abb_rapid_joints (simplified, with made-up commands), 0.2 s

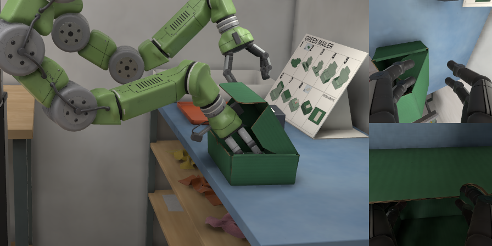R joints -23 -30 60 74 13 -78 -48, 545 -42 48, 62 10 -78, -8 99 6, 100, tips 17 -58 147, 18 58 147, -18 58 147, -18 -58 147. L joints 1 6 41 89 144 142 -48, 587 132 200, 41 -30 -86, 90 2 43, 60, tips 19 38 147, 18 -38 146, -18 -38 147, -18 38 146. Torso joints 741. Base. Camera 162 -1470 531, 15 95 -27, 99 -14 5
T_ROB_R: MoveAbsJ [-22.8,-30.2,60.3,74.1,12.9,-78.4,-47.8], v10, fine, tool0;
T_ROB_R: g_MoveTo 99.5;
T_ROB_R: Set_thumb [17.4,-57.8,146.6];
T_ROB_R: Set_index [18.4,57.8,146.7];
T_ROB_R: Set_middle [-18.4,57.6,147.0];
T_ROB_R: Set_ring [-18.4,-57.6,146.5];
T_ROB_L: MoveAbsJ [1.2,5.9,41.4,88.8,143.9,141.7,-48.3], v10, fine, tool0;
T_ROB_L: g_MoveTo 59.5;
T_ROB_L: Set_thumb [18.5,37.9,146.6];
T_ROB_L: Set_index [18.4,-37.6,146.2];
T_ROB_L: Set_middle [-18.4,-38.1,146.6];
T_ROB_L: Set_ring [-18.4,37.6,146.4];
Set_torso [740.6];
Set_base [0.0,0.0,0.0];

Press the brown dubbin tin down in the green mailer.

T_ROB_R: MoveAbsJ [-22.5,-30.2,60.0,73.9,13.4,-77.9,-48.1], v20, fine, tool0;
T_ROB_R: g_MoveTo 99.6;
T_ROB_R: Set_thumb [18.3,-57.7,146.9];
T_ROB_R: Set_index [18.4,58.0,146.3];
T_ROB_R: Set_middle [-18.4,58.0,146.9];
T_ROB_R: Set_ring [-18.4,-58.0,146.5];
T_ROB_L: MoveAbsJ [1.2,6.1,41.3,88.7,144.0,141.7,-48.2], v10, fine, tool0;
T_ROB_L: g_MoveTo 60.1;
T_ROB_L: Set_thumb [18.5,38.0,146.6];
T_ROB_L: Set_index [18.4,-37.8,146.3];
T_ROB_L: Set_middle [-18.4,-38.5,146.6];
T_ROB_L: Set_ring [-18.4,37.3,146.3];
Set_base [0.1,0.0,0.0];
